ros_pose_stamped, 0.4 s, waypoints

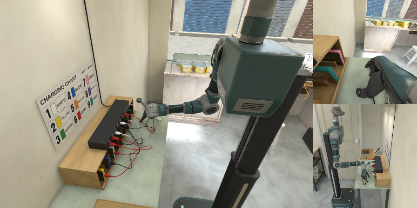R 456 -324 28, 50 -17 -85, -32 -95 0, 47, tips 14 4 123, 15 89 124, 6 43 75, -10 41 66, -21 39 60. Base. Camera 286 589 731, 8 -84 -54, -99 -12 3
pose: {position: {x: 0.4561, y: -0.3245, z: 0.0279}, orientation: {x: 0.950, y: -0.155, z: 0.269, w: 0.044}}
gripper: {position: 0.0468}
thumb: {thumb_x: 0.0144, thumb_y: 0.0045, thumb_z: 0.1234}
index: {index_x: 0.0150, index_y: 0.0893, index_z: 0.1242}
middle: {middle_x: 0.0057, middle_y: 0.0433, middle_z: 0.0745}
ring: {ring_x: -0.0103, ring_y: 0.0406, ring_z: 0.0661}
little: {little_x: -0.0211, little_y: 0.0393, little_z: 0.0596}
base: {forward: 0.0000, left: 0.0000, turn_left: 0.000}

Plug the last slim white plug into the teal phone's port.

pose: {position: {x: 0.4318, y: -0.3218, z: 0.0484}, orientation: {x: 0.885, y: -0.375, z: 0.269, w: 0.070}}
gripper: {position: 0.0466}
thumb: {thumb_x: 0.0146, thumb_y: 0.0044, thumb_z: 0.1234}
middle: {middle_x: 0.0057, middle_y: 0.0433, middle_z: 0.0746}
little: {little_x: -0.0207, little_y: 0.0393, little_z: 0.0597}
base: {forward: 0.0001, left: -0.0001, turn_left: 0.000}
